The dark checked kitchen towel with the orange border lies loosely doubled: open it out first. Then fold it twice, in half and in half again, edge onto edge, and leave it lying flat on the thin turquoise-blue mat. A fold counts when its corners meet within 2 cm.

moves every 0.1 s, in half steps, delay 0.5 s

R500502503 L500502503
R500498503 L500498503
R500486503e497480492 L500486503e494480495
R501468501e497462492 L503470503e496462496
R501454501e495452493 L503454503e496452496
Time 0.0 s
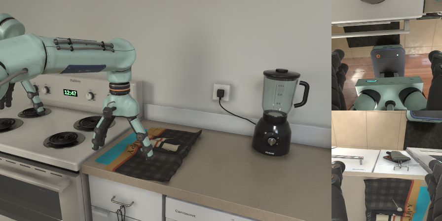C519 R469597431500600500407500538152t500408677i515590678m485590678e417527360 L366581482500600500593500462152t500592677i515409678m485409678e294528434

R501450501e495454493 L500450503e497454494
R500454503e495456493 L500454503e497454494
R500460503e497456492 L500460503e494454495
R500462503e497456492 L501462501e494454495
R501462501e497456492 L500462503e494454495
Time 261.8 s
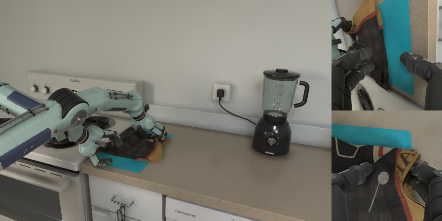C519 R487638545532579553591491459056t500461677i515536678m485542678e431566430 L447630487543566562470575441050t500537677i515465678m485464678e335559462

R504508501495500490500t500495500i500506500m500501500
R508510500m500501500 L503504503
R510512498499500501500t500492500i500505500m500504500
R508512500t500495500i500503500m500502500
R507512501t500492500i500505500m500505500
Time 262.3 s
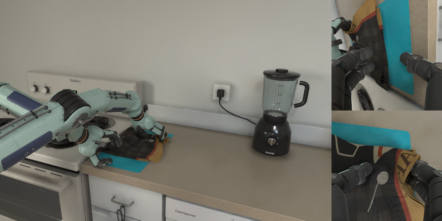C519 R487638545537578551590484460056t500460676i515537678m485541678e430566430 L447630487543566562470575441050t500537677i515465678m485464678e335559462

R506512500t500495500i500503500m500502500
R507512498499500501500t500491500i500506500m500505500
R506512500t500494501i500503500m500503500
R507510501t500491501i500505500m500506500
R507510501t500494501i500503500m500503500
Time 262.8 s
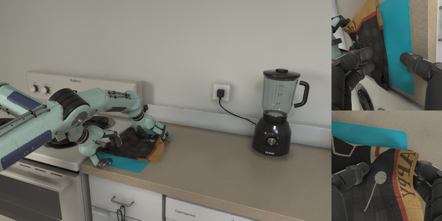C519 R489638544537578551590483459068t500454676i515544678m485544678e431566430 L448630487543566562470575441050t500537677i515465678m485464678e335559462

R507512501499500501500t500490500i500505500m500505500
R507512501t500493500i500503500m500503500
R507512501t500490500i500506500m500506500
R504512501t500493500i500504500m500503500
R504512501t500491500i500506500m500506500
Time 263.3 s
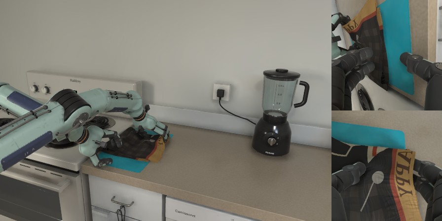C519 R490638543537578551590485459081t500447677i515550678m485550678e432566429 L448630487543566562470575441050t500537677i515465678m485464678e335559462

R506512503500498500500m500504500
R506512503t500490499i500506500m500506500
R507510501t500494499i500503500m500503500
R506510503t500492499i500505500m500505500
R506510503t500496500i500502500m500502500
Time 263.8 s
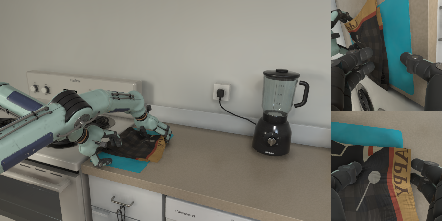C519 R492638543536578551590486459094t500439677i515556678m485555678e433567428 L448630487543566562470575441050t500537677i515465678m485464678e335559462

R507510501497498500500t500494500i500505500m500505500
R507510501t500498500i500502500m500502500
R507510501t500496500i500505500m500505500
R506510503t500499500i500502500m500502500
R507510501500498500500t500497500i500505500m500505500
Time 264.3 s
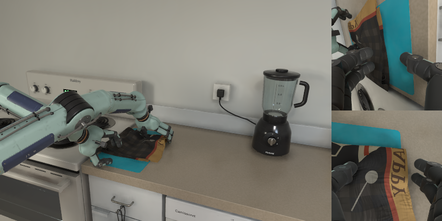C519 R493638542535578552590487460110t500431676i515563678m485563678e434567427 L448630487543566562470575441050t500537677i515465678m485464678e335559462

R507510501t500500501i500502500m500502500
R510508501t500497500i500505500m500505500
R507500501t500495500i500506500m500507500
R506488500i500506500m500506500
R504472496497500500500t500496500
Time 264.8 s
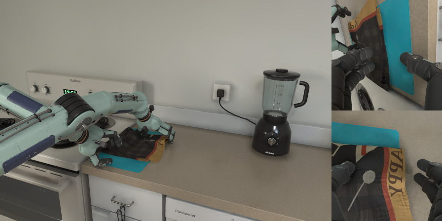C519 R494638542533578553591488461118t500427676i515567678m485567678e435568427 L448630487543566562470575441050t500537677i515465678m485464678e335559462

R501456493t500501501
R499450480497500506500t500503501
R498450458494498513500
R498452439491498519500
R495456431490498523500
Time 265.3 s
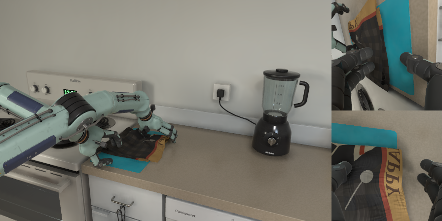C519 R496635541533578553591488461132t500420676i515575678m485575678e436567426 L448630487543566562470575441050t500537677i515465678m485464678e335559462

R494458430488498525500
R494458427488498525500
R495462431488500525500
R494466441488500522500
R497478459491498516500
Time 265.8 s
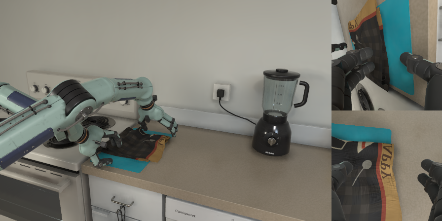C519 R495623530525583549592495462129t500423677i515575678m485575678e438557419 L448630487543566562470575441050t500537677i515465678m485464678e335559462

hold
R500502497
hold
hold
hold
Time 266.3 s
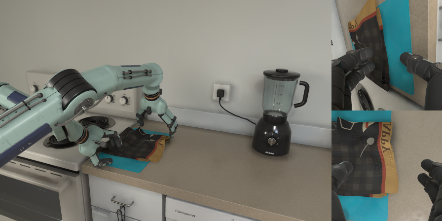C519 R493612513508590542592509462129t500423677i515575678m485575678e443548409 L448630487543566562470575441050t500537677i515465678m485464678e335559462

hold
R503504503
hold
R503504503
hold
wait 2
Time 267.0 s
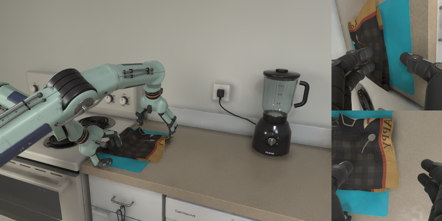C519 R492611511506591541592511463129t500423677i515575678m485575678e443548408 L448630487543566562470575441050t500537677i515465678m485464678e335559462

R511510499501484496500
R521518495501466490500e523516483
R531526490501454487500e529526483
R533528490501446484500
R533526490502442483500
R533528490505442483500
R536530490505444483500
R535532491505446483500
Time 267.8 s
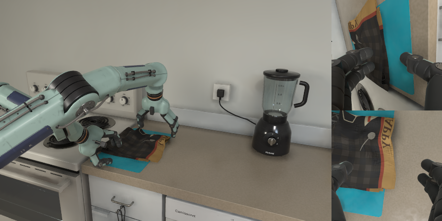C519 R495614510503591542597507478129t500423677i515575678m485575678e446552407 L448630487543566562470575441050t500537677i515465678m485464678e335559462

R531538493506452484500
R525548493506460487500
R517548496502476491500
R507544504
R503526506
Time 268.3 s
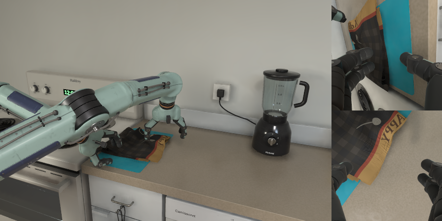C519 R503620506495590544595491528129t500423677i515575678m485575678e451564409 L448630487543566562470575441050t500537677i515465678m485464678e335559462

hold
hold
hold
hold
hold
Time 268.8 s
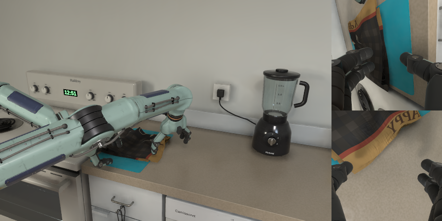C519 R507631505491589545585483550129t500423677i515575678m485575678e453572409 L448630487543566562470575441050t500537677i515465678m485464678e335559462

hold
R503502506
hold
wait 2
R503516508
R503530511
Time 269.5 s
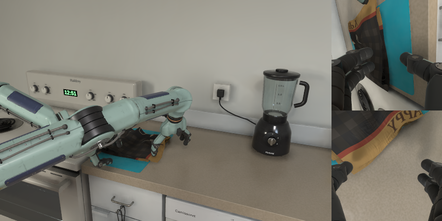C519 R507631504492589545585483550129t500423677i515575678m485575678e453571409 L448630487543566562470575441050t500537677i515465678m485464678e335559462

R504534514
R505528510
R502520507
R504514504
R500514503
R494512500
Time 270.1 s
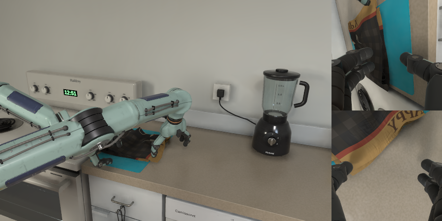C519 R507635506492589545585483550129t500423677i515575678m485575678e453575411 L448630487543566562470575441050t500537677i515465678m485464678e335559462

R490512499
R489510501t500498499 L503504503
R485508502 L511506502
R485508505t500497499 L521508500
R486506506 L530508497
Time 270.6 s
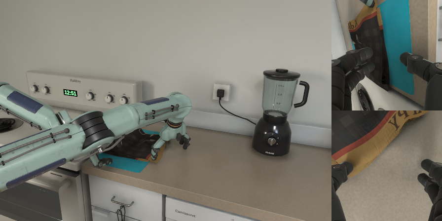C519 R506637506491589545585484549128t500425677i515575678m485575678e453574409 L448630487543566562470575441050t500537677i515465678m485464678e335559462

R483504509t500497500 L534510496
R482504511501500499500 L535510497
R484506512 L535510497
R484506512e506486481 L533508500
R486508512 L527510500
